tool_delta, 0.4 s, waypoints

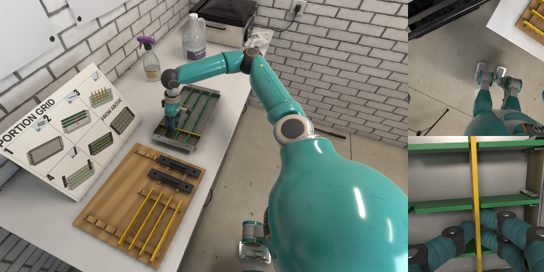R -115 698 593, -3 99 -12, -33 -12 -94, 0, tips 0 -8 145, 12 9 146, -12 9 146. L -40 375 -49, 0 100 0, -9 0 100, 126, tips 0 75 145, 12 -74 147, -12 -74 147. Base. Camera 730, 2 79 62, 100 -2 0

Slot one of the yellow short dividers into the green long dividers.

R502520469501500493517t500488500i500508500m500508500 L500501500
